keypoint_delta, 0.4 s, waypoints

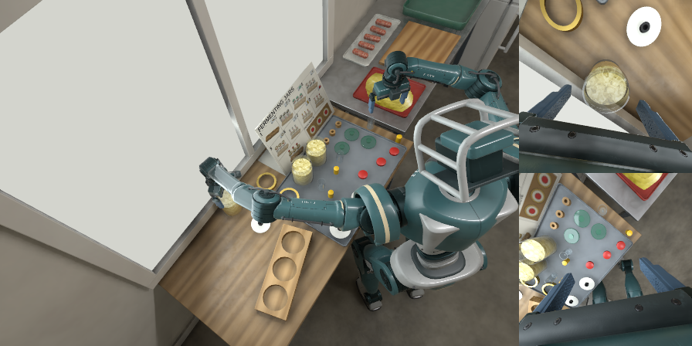R 303 1088 852, 0 100 0, 97 0 24, 110. L -353 1247 615, 0 100 0, -17 0 -98, 110. Base. Camera 1400, -14 87 48, 99 16 0

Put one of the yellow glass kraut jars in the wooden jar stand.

L501557499
